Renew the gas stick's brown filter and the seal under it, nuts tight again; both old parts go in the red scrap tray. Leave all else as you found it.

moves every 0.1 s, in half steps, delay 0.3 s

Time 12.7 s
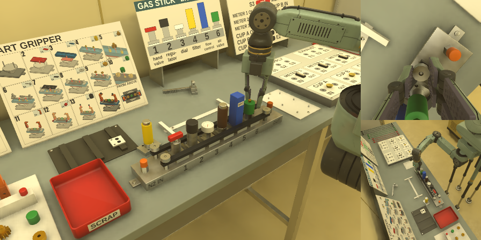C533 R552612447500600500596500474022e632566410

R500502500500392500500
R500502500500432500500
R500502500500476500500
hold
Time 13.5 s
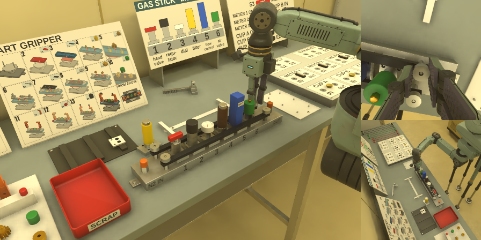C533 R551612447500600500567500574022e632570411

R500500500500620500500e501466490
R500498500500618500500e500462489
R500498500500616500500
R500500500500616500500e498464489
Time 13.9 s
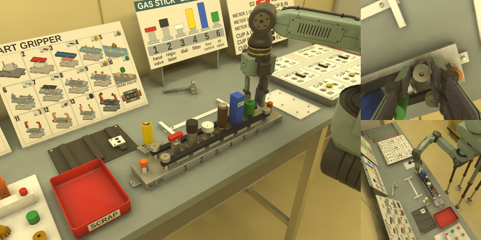C533 R551612447500600500599500512028e632565409

R500500500500620500500e496458486
R501500498500616500500
R502498501500618500500e501494496
R502500501500616500500
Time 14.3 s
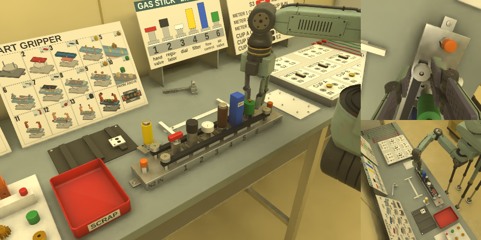C533 R551612447500600500572500431028e632557407

R500500500500616500500e500500500
R500500500500618500500
R500500500500618500500e501508503
R500500500500618500500
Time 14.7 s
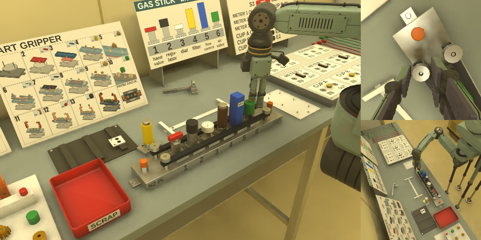C533 R552612447500600500491500400028e632553406

R500500500500618500500e500502500
R500500500500618500500e500500500
R500500500500614500500e501506503
R500500500500616500500e499502502
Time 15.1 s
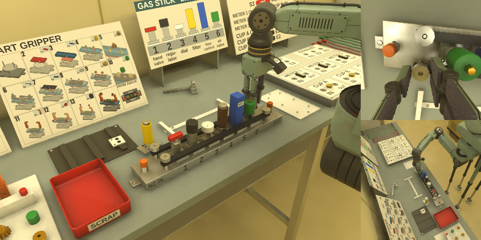C533 R551612447500600500424500435028e632553406

R500500500500616500500e498496499
R500500500500618500500e500500500
R500500500500602500487
R500500500500520500500
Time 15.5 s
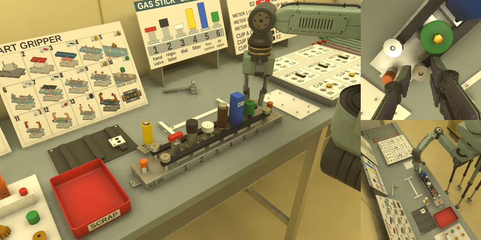C533 R551612447500600500404500530028e632554406

R500500500500432500500
R499500502500390500500e504538512
R499500502500382500500
R497500501500382500500e502536511
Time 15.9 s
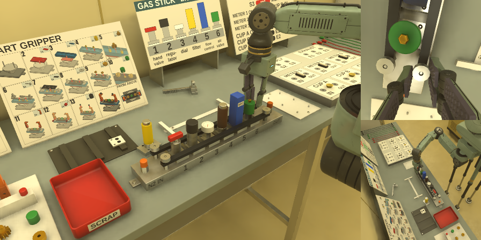C533 R552612447500600500422500563023e632554406

R497500501500382500490
R497502501499380502500e501532509
R498502499499382502500
R498502499500384500500e500500500
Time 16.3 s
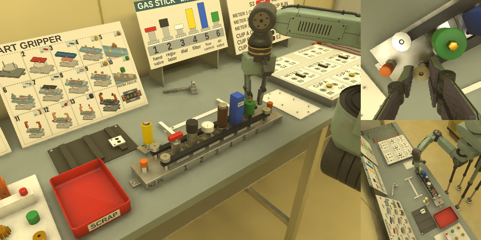C533 R552612447501600500402501480022e632562408

R498502499500380500500e501494498
R498502499499380502500e499508502
R498502499499382502500e501496498
R498502499500384500500e500500500
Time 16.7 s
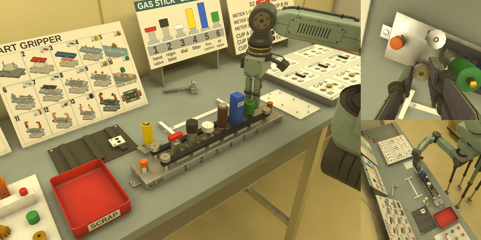C533 R552612447500600500454500411022e632566410

R498502499500382500500e499506502
R498502499500382500500e501494498
R498502499500382500500e500500500
R498502499500384500500e499506502
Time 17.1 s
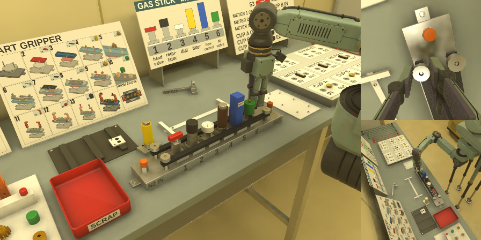C533 R552612447500600500541500409022e632566410

R500502500500384500500e501496498
R500502500500382500500e499506502
R500502500500382500500e500500500
R500502500500382500500e501494498
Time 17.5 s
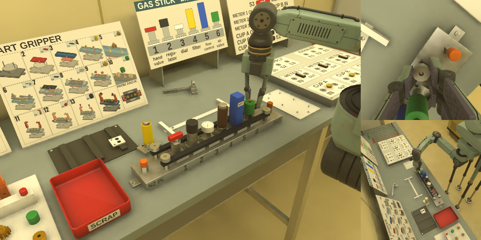C533 R551612447500600500597500474022e632567410

R500502500500396500510
R500502500500484500506e498496499
R500502500500570500500
R503498499500608500500e501470490
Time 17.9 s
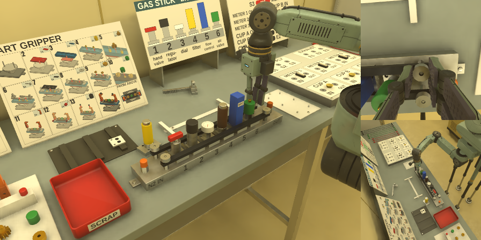C533 R551612447500600500581500559022e632566410

R500498500500618500500e500464489
R500500500500616500500e498462489
R500500500500618500500
R500498500500616500500e498466489
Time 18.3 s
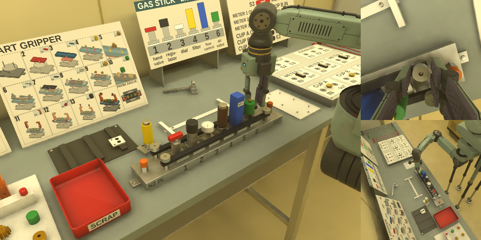C533 R552612447500600500599500513028e633563409

R500500500500618500500
R500500500500618500500e499490496
R500500500500616500500
R499500502500616500500e502502501
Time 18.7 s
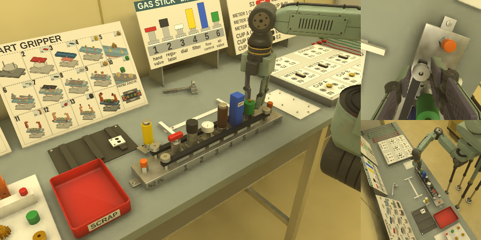C533 R551612447500600500572500430028e632555406

R500500500500620500500
R500500500500616500500e501508503
R502500501500618500500
R500500500500616500500e500502500
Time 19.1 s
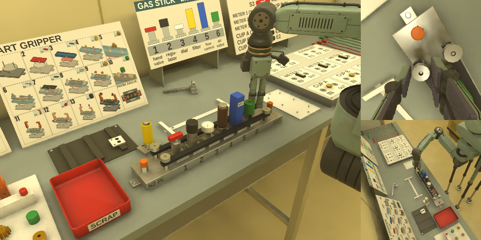C533 R551612447500600500491500400028e632553406

R500500500500616500500
R500500500500618500500e501510504
R500500500500616500500
R500502500500618500500e500498500
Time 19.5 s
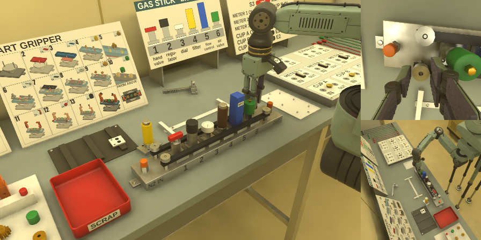C533 R551612447500600500417500445028e632553405

R500500500500618500500e500500500
R500500500500616500500
R500500500500610500500e501508503
R500500500500566500500
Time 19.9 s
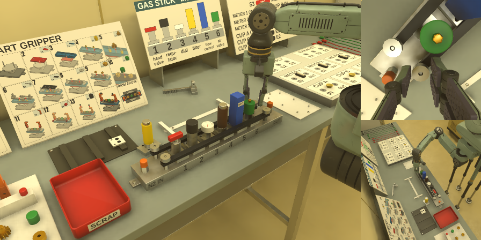C533 R552612447500600500404500530028e632553406

R500500500500522500500
R500500500500504500500
hold
R500500500500492500487
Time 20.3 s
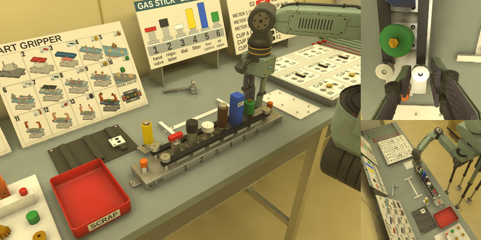C533 R551612447500600500441500581028e632554406

R500500500500450500500
R500500500500406500500
R499500502500386500500e502536511
R499500502500382500500
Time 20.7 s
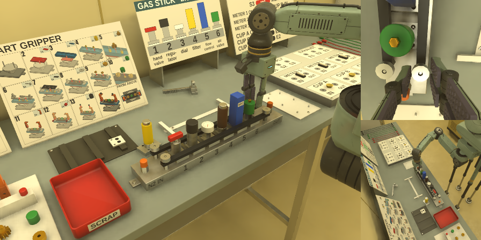C533 R552612447500600500436500577026e632554406

R497500501500382500500e500532511
R497500501500384500490
R497500501499380502500e499528508
R497500501499384502500e501496498
